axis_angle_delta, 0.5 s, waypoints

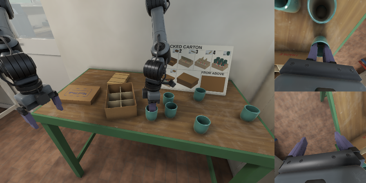R 228 -199 132, 0 0 -100, -73 69 0, 94. L 267 233 65, 0 0 -100, 96 -28 0, 22. Base. Camera 679 31 484, -78 25 -57, 32 95 -2

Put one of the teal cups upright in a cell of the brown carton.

right position: 0.0 0.0 0.0
left position: -4.3 -2.5 8.8; rotation: 0.26 -0.89 0.37 0.2; gripper: 3.1
base: 0.0 0.0 0.0
